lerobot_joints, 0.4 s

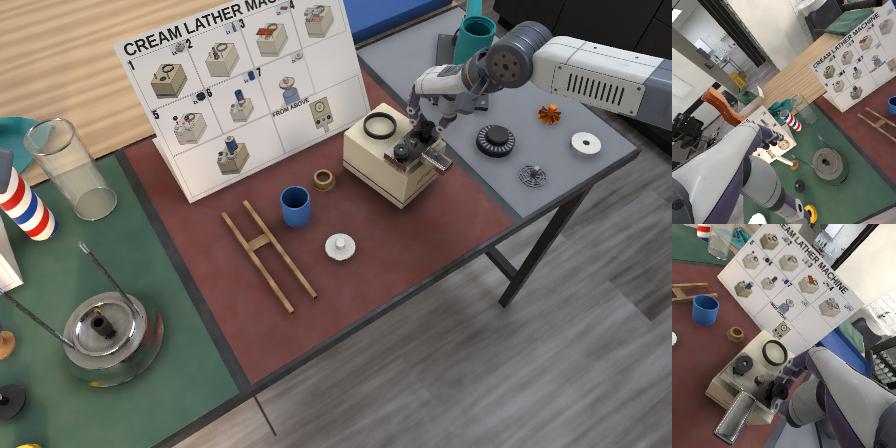R joints 99 58 -113 75 101 -40 -4, 667 -394 137, 0 0 -100, 95 31 0, 16, tips 15 31 124, 24 63 126, 7 63 125, -10 43 56, -22 42 51. L joints 96 47 -57 101 71 -102 46, 564 234 409, 0 0 -100, -100 0 0, 96, tips 15 12 123, 21 -106 124, 4 -106 125, -13 -107 122, -28 -104 102. Torso joints 682. Camera 227 82 794, 45 -29 -84, -54 -84 0
{"right_j1.pos": 99.0, "right_j2.pos": 57.7, "right_j3.pos": -112.9, "right_j4.pos": 74.8, "right_j5.pos": 101.4, "right_j6.pos": -39.6, "right_j7.pos": -4.3, "right_grip.pos": 17, "right_thumb_x.pos": 15.0, "right_thumb_y.pos": 31.5, "right_thumb_z.pos": 124.0, "right_index_x.pos": 24.3, "right_index_y.pos": 62.5, "right_index_z.pos": 125.9, "right_middle_x.pos": 6.5, "right_middle_y.pos": 63.1, "right_middle_z.pos": 124.7, "right_ring_x.pos": -9.7, "right_ring_y.pos": 42.6, "right_ring_z.pos": 55.9, "right_little_x.pos": -21.9, "right_little_y.pos": 41.8, "right_little_z.pos": 50.6, "left_j1.pos": 95.7, "left_j2.pos": 46.8, "left_j3.pos": -56.9, "left_j4.pos": 101.2, "left_j5.pos": 70.9, "left_j6.pos": -102.5, "left_j7.pos": 46.2, "left_grip.pos": 100, "left_thumb_x.pos": 15.0, "left_thumb_y.pos": 12.0, "left_thumb_z.pos": 123.1, "left_index_x.pos": 21.1, "left_index_y.pos": -105.6, "left_index_z.pos": 124.2, "left_middle_x.pos": 4.0, "left_middle_y.pos": -106.2, "left_middle_z.pos": 125.3, "left_ring_x.pos": -12.6, "left_ring_y.pos": -106.9, "left_ring_z.pos": 121.5, "left_little_x.pos": -28.2, "left_little_y.pos": -104.4, "left_little_z.pos": 102.2, "t1.pos": 682.1}

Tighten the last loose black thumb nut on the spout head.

{"right_j1.pos": 105.5, "right_j2.pos": 56.2, "right_j3.pos": -122.1, "right_j4.pos": 80.8, "right_j5.pos": 82.8, "right_j6.pos": -38.9, "right_j7.pos": 31.0, "right_grip.pos": 2, "right_thumb_x.pos": 17.0, "right_thumb_y.pos": 44.2, "right_thumb_z.pos": 120.1, "right_index_x.pos": 22.5, "right_index_y.pos": 54.4, "right_index_z.pos": 123.5, "right_middle_x.pos": 6.6, "right_middle_y.pos": 58.9, "right_middle_z.pos": 122.8, "right_ring_x.pos": -9.9, "right_ring_y.pos": 42.4, "right_ring_z.pos": 55.9, "right_little_x.pos": -21.6, "right_little_y.pos": 41.9, "right_little_z.pos": 50.5, "left_j1.pos": 95.9, "left_j2.pos": 46.6, "left_j3.pos": -56.9, "left_j4.pos": 100.9, "left_j5.pos": 71.0, "left_j6.pos": -102.6, "left_j7.pos": 46.1, "left_grip.pos": 100, "left_thumb_x.pos": 15.0, "left_thumb_y.pos": 12.0, "left_thumb_z.pos": 123.1, "left_index_x.pos": 21.1, "left_index_y.pos": -105.6, "left_index_z.pos": 124.2, "left_middle_x.pos": 4.0, "left_middle_y.pos": -106.2, "left_middle_z.pos": 125.3, "left_ring_x.pos": -12.6, "left_ring_y.pos": -106.9, "left_ring_z.pos": 121.5, "left_little_x.pos": -28.2, "left_little_y.pos": -104.3, "left_little_z.pos": 102.2, "t1.pos": 680.0}
